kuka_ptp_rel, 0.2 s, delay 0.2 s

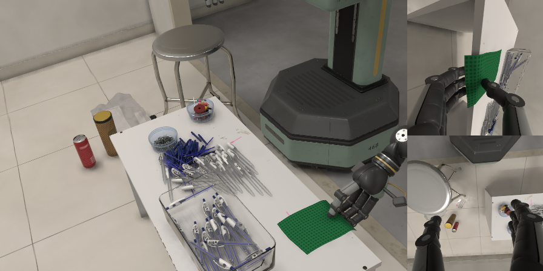R joints 144 24 -117 112 -70 44 84, 442 -105 722, 0 0 -100, 0 100 0, 126, tips 0 -75 145, 23 74 147, 0 74 147, -23 74 147. L joints 79 95 -126 89 12 6 -92, 495 650 401, 81 0 -58, 58 1 81, 23, tips 0 20 145, 23 -20 147, 0 -20 147, -23 -20 146. Torso joints 288. Camera 977 1178 1209, -26 -75 -61, -90 42 -14

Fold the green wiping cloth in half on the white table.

R: PTP_REL {A1 -0.07, A2 0.01, A3 0.00, A4 0.06, A5 0.05, A6 -0.09, A7 0.06}
L: PTP_REL {A1 -5.49, A2 -0.13, A3 4.40, A4 0.11, A5 1.13, A6 -0.01, A7 0.58}
L: GRIP(9.5)
L: SET_thumb({thumb_x 0.0, thumb_y -1.3, thumb_z -0.2})
L: SET_index({index_x 0.0, index_y 2.8, index_z 0.0})
L: SET_middle({middle_x 0.0, middle_y 2.8, middle_z 0.0})
L: SET_ring({ring_x 0.0, ring_y 1.6, ring_z -0.1})
